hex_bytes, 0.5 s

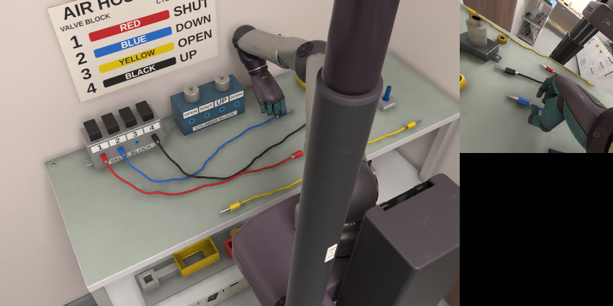R 111 934 1018, 13 99 5, 41 0 -91, 9, tips 17 30 107, 18 65 108, 6 43 74, -10 40 66, -21 39 60. Base. Camera 964, -2 74 67, 100 3 0

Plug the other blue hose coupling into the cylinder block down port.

7E77FB949800800800E72800800800800800800800800800800800800800800800800800800
